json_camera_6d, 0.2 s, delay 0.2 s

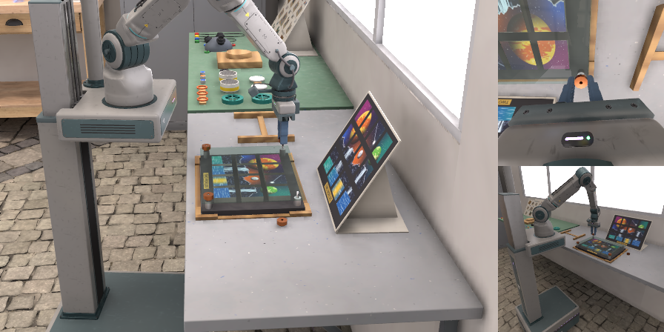R 98 -82 1992, 0 91 42, -15 -41 90, 24. Base. Camera 822, 0 -91 -41
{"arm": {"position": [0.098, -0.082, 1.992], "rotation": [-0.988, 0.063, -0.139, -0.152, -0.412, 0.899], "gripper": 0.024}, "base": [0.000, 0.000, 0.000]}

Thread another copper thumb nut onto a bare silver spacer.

{"arm": {"position": [0.099, -0.071, 1.997], "rotation": [-0.988, 0.064, -0.139, -0.153, -0.411, 0.899], "gripper": 0.014}, "base": [0.000, 0.000, 0.000]}
